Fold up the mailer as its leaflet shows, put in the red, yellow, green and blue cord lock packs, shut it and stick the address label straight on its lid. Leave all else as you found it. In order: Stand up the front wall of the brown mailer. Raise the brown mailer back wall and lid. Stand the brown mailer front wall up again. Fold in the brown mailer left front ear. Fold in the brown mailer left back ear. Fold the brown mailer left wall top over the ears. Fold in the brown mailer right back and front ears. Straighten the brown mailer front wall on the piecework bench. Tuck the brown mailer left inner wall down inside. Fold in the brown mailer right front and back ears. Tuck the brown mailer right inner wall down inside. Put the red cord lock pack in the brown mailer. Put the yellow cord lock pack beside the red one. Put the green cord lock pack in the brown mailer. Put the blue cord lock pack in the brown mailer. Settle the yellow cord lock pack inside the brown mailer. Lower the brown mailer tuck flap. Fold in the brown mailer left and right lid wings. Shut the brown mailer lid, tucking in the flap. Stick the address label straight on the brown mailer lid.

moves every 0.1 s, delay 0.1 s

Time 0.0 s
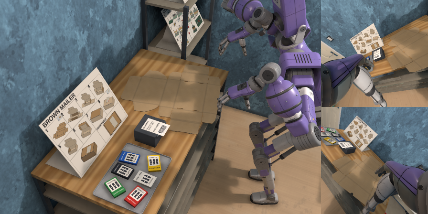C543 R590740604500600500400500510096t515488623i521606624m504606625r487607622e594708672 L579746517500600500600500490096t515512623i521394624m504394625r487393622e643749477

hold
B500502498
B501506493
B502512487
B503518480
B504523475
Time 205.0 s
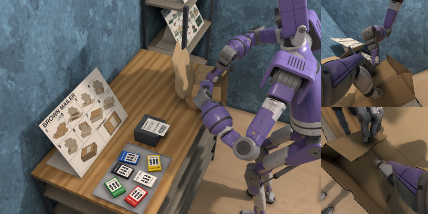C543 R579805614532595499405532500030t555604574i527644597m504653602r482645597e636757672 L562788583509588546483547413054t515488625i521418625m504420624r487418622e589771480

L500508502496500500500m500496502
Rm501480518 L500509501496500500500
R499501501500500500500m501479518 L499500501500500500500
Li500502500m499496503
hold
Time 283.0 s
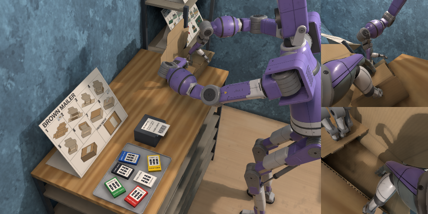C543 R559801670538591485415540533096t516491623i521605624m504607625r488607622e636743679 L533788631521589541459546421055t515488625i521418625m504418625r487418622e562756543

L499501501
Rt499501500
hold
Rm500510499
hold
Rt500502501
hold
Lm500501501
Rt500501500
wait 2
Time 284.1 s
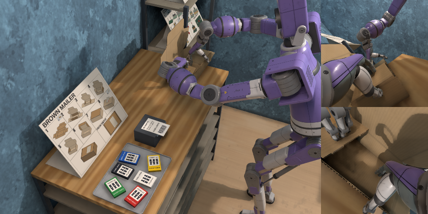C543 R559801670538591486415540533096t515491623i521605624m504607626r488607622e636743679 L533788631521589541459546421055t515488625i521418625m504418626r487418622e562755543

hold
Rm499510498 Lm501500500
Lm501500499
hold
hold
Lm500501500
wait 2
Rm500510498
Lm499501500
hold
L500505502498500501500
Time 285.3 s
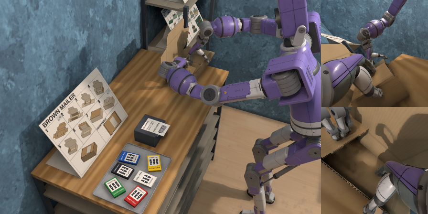C543 R559801670538591485415540533096t515491623i521605624m504606625r488607622e636743679 L533788631521589541459546421055t515488625i521418625m504418625r487418622e562755543

L500510503496500502500
L500513503494500503500
L500514503494500503500
L500515502494500503500m500501501
L500515501493500503500
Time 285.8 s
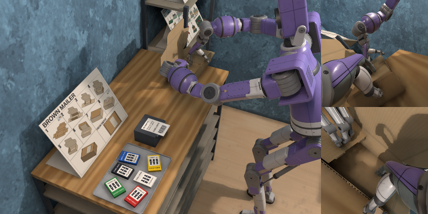C543 R559801670538591485415540533096t515492623i521605624m504606625r488607622e636743679 L533794632517593533458537417055t515488625i521418625m503419625r487418622e562755545

L499511501495500502500
L499505501498500501500m501501500
hold
hold
Rt501501501
hold
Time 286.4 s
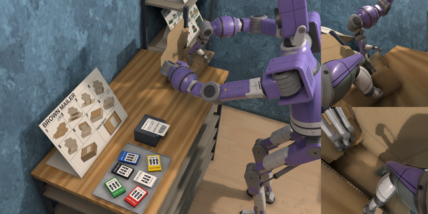C543 R559801670538591485415540533096t516491623i521605624m504606625r488607622e636743679 L533797632514595528457531415055t515488625i521418625m504418626r487418622e562755547

Rt500501500m499510498
hold
hold
Lm500501499
hold
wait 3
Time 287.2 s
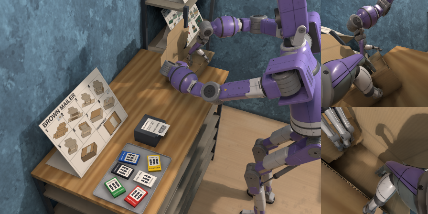C543 R559801670538591485415540533096t516491623i521605624m504606625r488607622e636743679 L533797632514595528457531415055t515488625i521418625m504418625r487418622e562755547

hold
Li501500500
hold
Lm499501500
hold
hold
Lm500501501
Rm500510499 Li499501500
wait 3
Lm501500500
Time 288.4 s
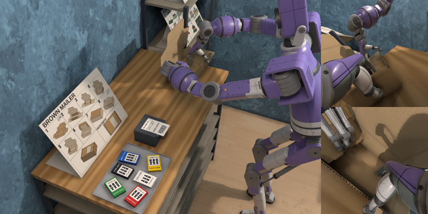C543 R559801670538591485415540533096t516491623i521605624m504606625r488607622e636743679 L533797632514595528457531415055t515488625i521419625m503419626r487418622e562755547

hold
hold
hold
Li501500500m500501499
hold
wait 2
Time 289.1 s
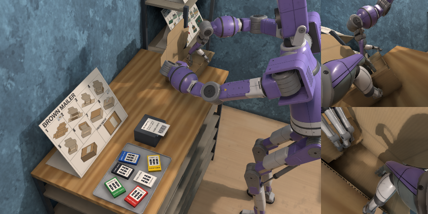C543 R559801670538592485415540533096t516491623i521605624m504606625r488607622e636743679 L533797632514595528457531415055t515488625i522418625m504418625r487418622e562755547

hold
Li499500500
Rm500510498
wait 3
Rm499510498 Lm499500501
hold
hold
Lm500501500
hold
Li501501500
L499502500499500500500t500496500i501500500r500505500
L498503500498500501500e498495500
L498504500497500501500t500495500r500505500
L498505499497500501500t500493499i499505500m500503499r500501500
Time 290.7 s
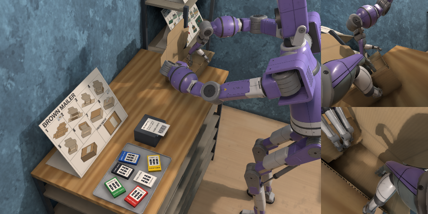C543 R559801670538591485415540533096t516491623i521605624m504607625r488607622e636743679 L533798632514595527456530415053t515486625i522418625m504418626r487421622e562754547

L498504499497500501500t500495499r500502499
Rm500510499 Lt500494499i500506499m500504499
Lr500501500
Lt500494499i500504500m500503500
Lt500492499i500504500m500503500r500501500
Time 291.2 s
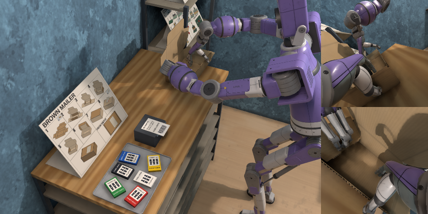C543 R559801670538591485415540533096t516491623i521605624m504606625r488607622e636743679 L532799631512597523456526414045t515482624i521423625m504422625r487424621e561753547

Lt500491499i500505500
Lt500490499i500505500m500503500
Lt500489499i500506500m500504500r500501500
L499502501499500501500t500488498i500507499m500504500
L499503500498500502500t501486497i499508498m501505499r500501500
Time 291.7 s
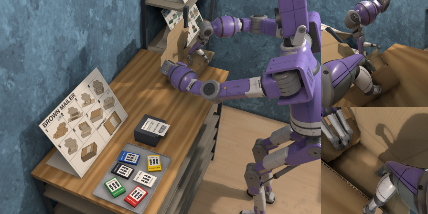C543 R559801670538591486415540533096t516491623i521605624m504606625r488607622e636743679 L532799631512597523456526414038t515479624i521426625m504425625r487425621e561753547

L499503500496500502500t501485497i499508499m501505499r500502500
L499504499496500502500t500485497i500507499m500504499
L499503500497500501500t500485497i500507499m500504500r500502500
Lt501485496i500508498m500504499r500502500
Lt501485496i500509498m500504499r500502500
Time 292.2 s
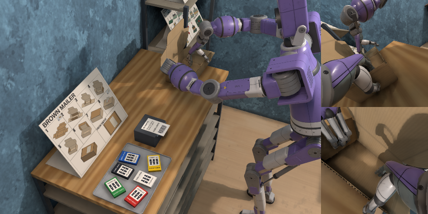C543 R559801670538591486415540533096t516491623i521605624m504606625r488607622e636743679 L532800629509598517456520412023t515470623i521433625m504432624r488427621e561752547

Lt501484495i500509498m500504499r500502500
L501501502t500489497i500506499m500503500
Rm500510498 Lt500493498i500503499m500501500
Lt500496500i500501500m500499501
Lt500498500i499500500
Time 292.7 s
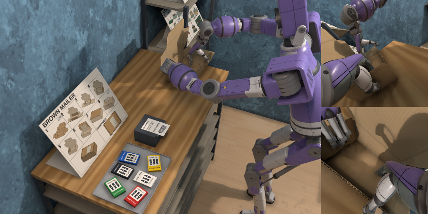C543 R559801670538591486415540533096t516491623i521605624m504606625r488607622e636743679 L532800629509598517456519412021t515470623i521435625m504434624r488430621e561752547

Rt499501500 Lt499499500i500499500m500499500
Lt499500500i500499500
hold
Lt500501500
Lm500499500
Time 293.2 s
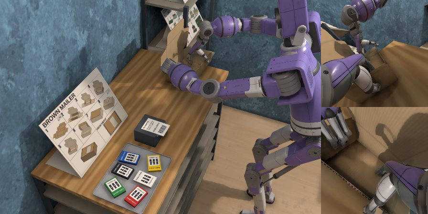C543 R559801670538591485415540533096t515492623i521605624m504607625r488607622e636743679 L532800630509598517456519413026t515473624i521432625m504432625r488430621e561752547

hold
Li500499500
Rt500501501 Lt500498500
Lt501497499m500501500
Rt500501500 Lt501495499i500502500
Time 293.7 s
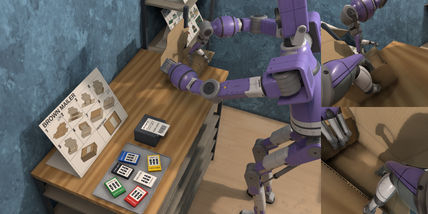C543 R559801670538591485415540533096t515491623i521605624m504606625r488607622e636743679 L532800630509598517456520413029t515474624i521431625m504431625r488430621e561752547

Lt501495499m500502500
Lt501493499i500504500
Rt501501501 Lt501494499m500502500
Rt501501501 Lt501496500i500502500
Rm499510499 Lt501498500i500500499m500501500
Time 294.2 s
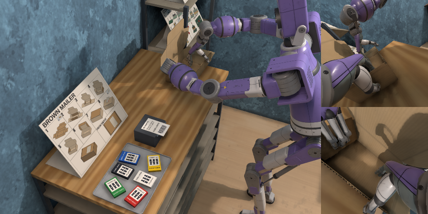C543 R559801670538591485415540533096t515491623i521605624m504606625r488607622e636743679 L532800629509598517456519413025t515472624i521433625m504432625r488430621e561752547

Lt501499500
Rt500501500 Lt501500500
Rt500501500
Li500500501m499500500
Lt500499500
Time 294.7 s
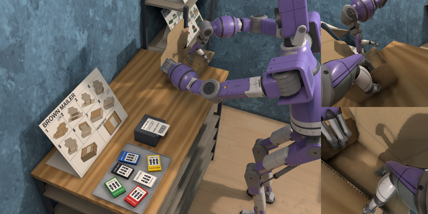C543 R559801670538591485415540533096t516491623i521605624m504606626r488607622e636743679 L532800630509598517456519413027t515474624i521432625m504432625r488430621e561752547

Lr500499500
Lt500499500m501500500
Rm500509498
Lt500499500
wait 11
Rm499509499
hold
hold
hold
L499503499498500501500t501496499i500501499m500501500
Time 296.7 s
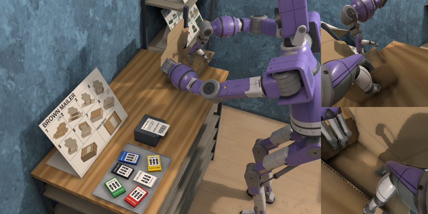C543 R559801670538591485415540533096t516491623i521605624m504606625r488607622e636743679 L532800630509598517456520413028t515474625i521431626m504431625r488429621e561752547

L498504498496500502500t502485496i499507498m500504499r500501500
Rt499501500 L498504498496500502500t502475492i499514496m500508498r500503500
L498503499496500502500t503470487i499520493m500511496r500504499
L498502500t503473488r500504499
Rt500501500 Lt503475489i500520493m500511496r500504499
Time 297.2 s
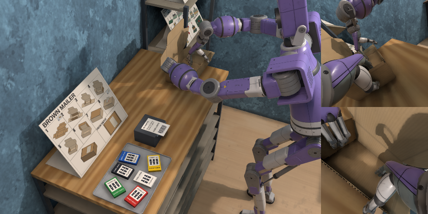C543 R559801670538591485415540533096t515491623i521605624m504606625r488607622e636743679 L531801628506599512455513412017t515465623i521434625m504434625r488432621e561751547

hold
Rt500501501 Li499518494
Rt500501501 Lt502477490r500502500
Lt502479491i499516494
Rt501501500m500509499 Lt502481492i499514495m501508497
Lt502483494i499513496m501507498
Lt501485495i499512496m500506498
Lt501487496i500511497
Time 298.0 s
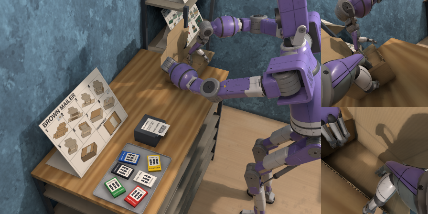C543 R559801670538591485415540533096t516491623i521605624m504606625r488607622e636743679 L531801628506599511455513412014t515465623i521437625m504436625r487436620e561751548

Rt500501500 Lt501488496i500509497m500505498
Lt501490497i500508498m501504499r500500501
hold
Lt500490497
Lt500488497i499509497m500506498r500502500
Lt500489497
Lm500505498
Lt500491497i500507498
L499502500t500492498m500504498
Li500506498
Lt500493498
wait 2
Lt500491497i500507498r500502499
Li500508498
Lt500490497m500505498
Lt500489497i499509497
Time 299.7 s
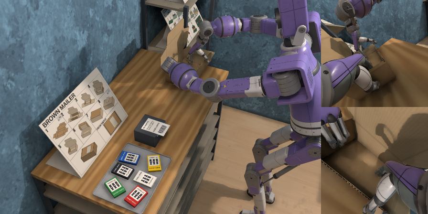C543 R559801670538592485415540533096t516491623i521605624m504606625r488607622e636743679 L531801628506599511455513412015t515466623i521437625m504436625r487437621e561751548

Rm500510498 Lt500490497
hold
Lt500491498i500508498
hold
Rt499501500
Lt500493498i500506498m500504499r500501500
Lt499496499i500505499m500503499
Lt499497499i500504499
Lt499498500i499503499
Rt500498501m499509499 Lt500499500m500502499
Rt500497501 Lr500501500
Rt500497500 Li500502500
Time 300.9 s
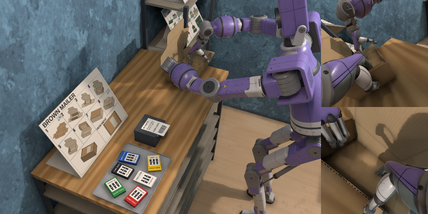C543 R559801670538591485415540533096t515489623i521605624m504607625r488607622e636743679 L531801628506599511455513412016t515468624i521437625m504436625r487437621e561751548

Lt500499500
L499502500499500500500t501489497i500508498m500504499r501502499
Rt501503501 L498503499497500501500t503476491i500515495m501508497r501504499
L498503499497500501500t504466483i499521491m501512495r501505498
Rt501504501 L499503500497500501500t504469484
L499503500498500501500t504470485i499521491m500512495r500505498
Lt504473487r500504499
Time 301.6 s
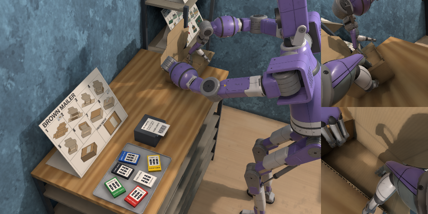C543 R559801670538591485415540533096t515487623i521605624m504607625r488607622e636743679 L531802628504600508455509411007t515462622i521439624m504439624r488438621e561750548

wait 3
Rt501502501
hold
Rt501503501
Rt501504501
Rt501505501 Lt504469484i497520491r500504499
Rm500508499 Lt505467482i497522490m501512495
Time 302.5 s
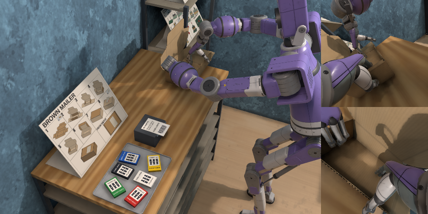C543 R559801670538591485415540533096t516489623i521605624m504607625r488607622e636743679 L531802628504600507455508411005t515461622i522441624m504440624r488440620e561750549

Rt500503500 Li499523490r500505499
Lr501505498
L499501501
Rm500508498
hold
hold
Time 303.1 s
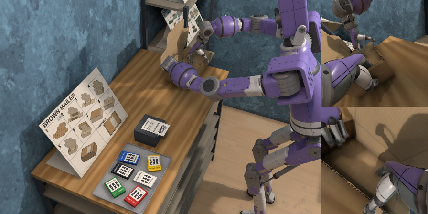C543 R559801670538592486415540533096t516492623i521605624m504606625r488607622e636743679 L531802627504600507454508411003t516460622i522442624m505442624r488441620e561750549

hold
hold
hold
hold
Rm500508500
hold
hold
hold
hold
Rm499508499
Lt504469483
hold
hold
Rm500509499
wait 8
Rm500509498
hold
Lt505469484i498522489r500505498
hold
hold
hold
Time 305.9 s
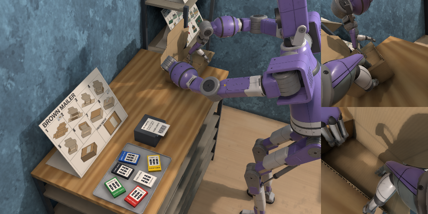C543 R559801670538591485415540533096t516492623i521605624m504607625r488607622e636743679 L531802627504600507454508411003t515460622i519442624m505442624r488441620e561750549

hold
Rm499508499 Lt503481492i502514494m500507497r500503499
L499502502t500497499i501502499m500501499r500501500
L500502502t500501500i499499500m500499500r500499500
Lt500501500i498499500m500499500r500498500
L500502501t500500499i499499500m500498500r500498500
Lt500500499i500498500m500498500r500497500
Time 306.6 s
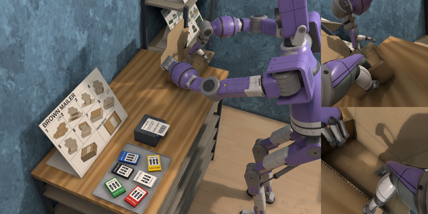C543 R559801670538591485415540533096t516492623i521605624m504607625r488607622e636743679 L531802628504600507454508411008t515463623i518440624m505440624r487440621e561750549

Rm500508500 Lt500506500i501494500m500495500r500495500
Lt500508501i502493500m500494500r500495501
Lt500508502i503493501m499494501r500497501
Lt500504502i502495501m499496501
Lt500501501i501500501
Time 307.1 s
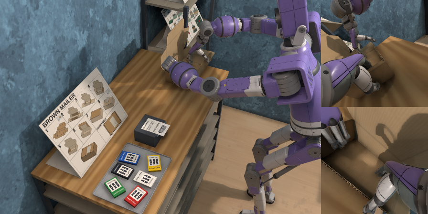C543 R558801670538592486415540533096t516492623i521605624m504606626r488607622e636743679 L531802628504600507455508411025t515472624i520432625m505432625r487433621e561750549

Li500503500m500502500
Rm499509498 Li500504500m500503500
L498501500
Lm500502500
Li501502500
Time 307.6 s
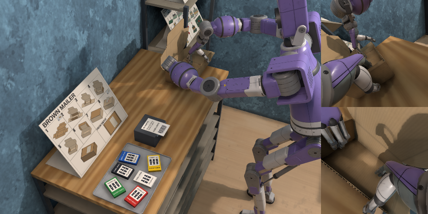C543 R558801670537592486415540533096t516492623i521605624m504606626r488607622e636743679 L531803628504600507455508411026t515473625i521432626m504432626r487433622e561750549

Li501502499
Lm500502499
Li500502499
Rm500509499
hold
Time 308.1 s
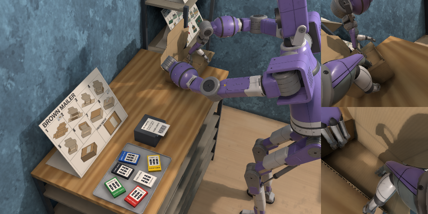C543 R559801670538592485415540533096t516492623i521605624m504606625r488607622e636743679 L531803628504600507455508411025t515473625i522433625m504433625r487433622e561750549

Li499502500
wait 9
Li500501499
Lm501501500
hold
Rm499509499
hold
hold
Li500501500m499502500
hold
hold
hold
hold
Li500501501m500501499
hold
Rm500509498
hold
hold
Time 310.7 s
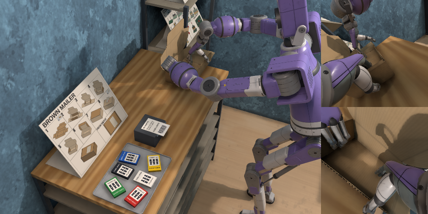C543 R559801670538591485415540533096t516492623i521605624m504606625r488607622e636743679 L531803628504600507455508411024t515473625i521434626m504434625r487433622e561750549

Li501501499
hold
Lm501500500
hold
Rm499509499
Li499501500
hold
Lm499501500
hold
Li500501499
Lm500501499
Rm499508500
hold
hold
Rm500509499
Li500501500
hold
Lm500501500
hold
hold
Rm500509498
Li500501501
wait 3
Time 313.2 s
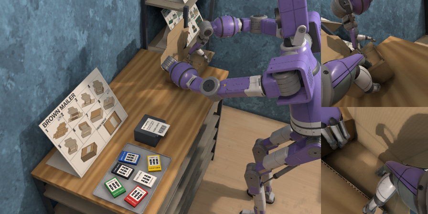C543 R559801670538592485415540533096t516492623i521605624m504606625r488607622e636743679 L531803628504600507455508411024t515473625i521434626m504434625r487433622e561750549

Li500501499
Lm501500500
Rm499509499
hold
hold
hold
Lm499501501
hold
Lm499501500
hold
hold
hold
hold
hold
Lm501501499
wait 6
Lt500494500m499500500r500505500
Rm500509498 L499501499i500501500
Lt500495500i500501500r500502500
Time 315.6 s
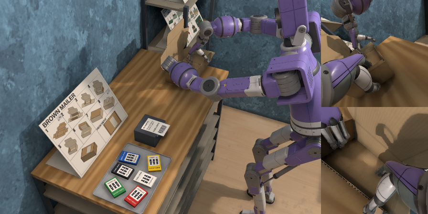C543 R559801670538592485415540533096t516492623i521605624m504606625r488607622e636743679 L531803628504600507455508411021t515470625i521434625m504434625r487435622e561750549

Lt500495500i500499500r500500499
Lt500495500i500499500
Lt500495500i500500499
Rm499509499 Lt500495500i500501500
Lt501493497i500504499m501502499
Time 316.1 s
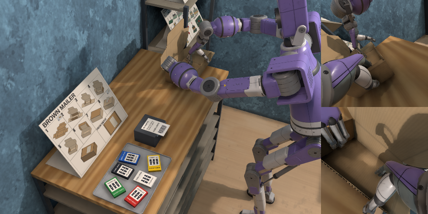C543 R559801670538591485415540533096t516492623i521605624m504607625r488607622e636743679 L531803627504600507455508411015t515463625i521433625m503433625r487434622e561750548

Lt503478490i499513497m501507498r501503499
Lt505465480i499521492m501512495r501506498
Lt506462477i499522491m500512495r501507498
L501499502500500500500
Rm500509500 L501498503t505466480
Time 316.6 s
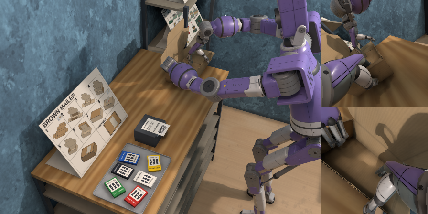C543 R558801670538591485415540533096t515491623i521605624m504606625r488607622e636743679 L530803627504600506455507411003t515456622i520439624m504438624r488438621e561751548

Lr500505499
hold
L501500503i500520492
Lr501506498
Rm501510498 L500501503
L500502503
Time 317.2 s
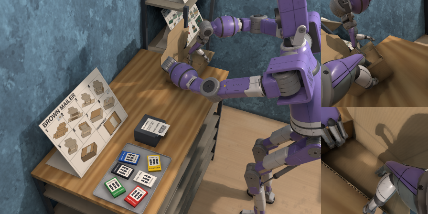C543 R558801670537592486415540533096t515491623i521605624m504606626r488607622e636743679 L531803627504600506455507411003t515457623i522439624m504438624r488438621e561751548

L500502503
L500503503
Rt500499500 L500504503
Rt500497500 L500505503
Rt500496500
hold
Rm501508498
hold
Rt500503501
L501506503
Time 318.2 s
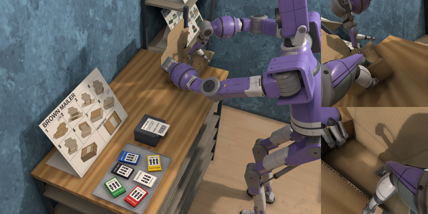C543 R559801670538591486415541533096t515486622i521605624m504607625r488607622e636743679 L530803627504600507455507411003t516457623i523439624m504438624r488438621e561751549

hold
Rt500503501 L500507503
L500508502
Rt500504501m500507499 L501509502
hold
Rm500506499 L500510502t505465478r500504499
L500511502
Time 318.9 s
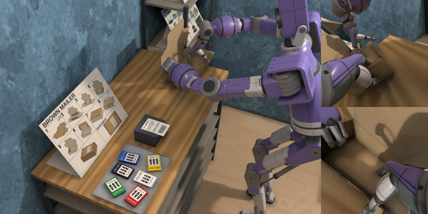C543 R559801670538591485415541533096t515488623i521605624m504608625r488607622e635743679 L530804627503600507455508411003t516457623i523439624m504438623r488438621e561751548

Rm501506500
hold
Rt500501500m501505500
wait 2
Rm501505500
hold
Rt500501500
Rm501505500
Rt500502500
Rt500502500m501504500
Rt500499501
Rt500497500
Rt500497500
Rt500499500
hold
R501499500
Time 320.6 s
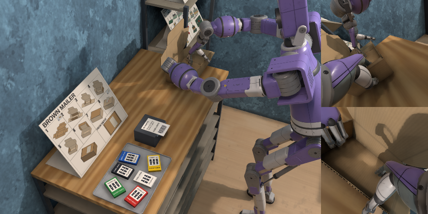C543 R559801670538592486415540534096t515486622i521605624m504607625r488607622e636743679 L530804627504600507454508411003t516456622i523439624m504438623r488438621e561751549

R502485499t500503501
R501472499499500499500m501500500
R501469497500500501500t500501500m500497500
R500474494502501504500m499496500
R498480492503501508500t500499500
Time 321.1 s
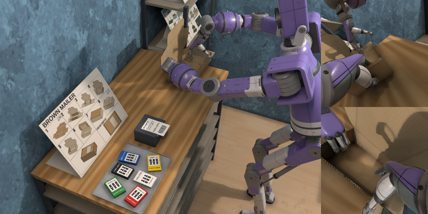C543 R560792669538591485415541533096t515488623i521605624m505610625r488607622e636739680 L530804627504600507454508411003t516456622i523439624m504438623r488438621e561751549

R497484490504502510500e511494506
R497488488505502512500
R497490487506502513500
R497490487506502513500
R497490487506502513500
